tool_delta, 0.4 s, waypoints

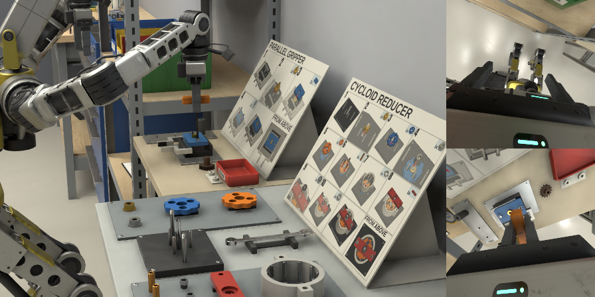R -71 448 1821, 1 100 -1, 5 -1 -100, 17. L -422 361 2205, 0 100 0, 38 0 -92, 110. Base. Camera 584, 0 29 96, 100 1 0

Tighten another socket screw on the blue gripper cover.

R502499502500499594483 L500500500 B500500500
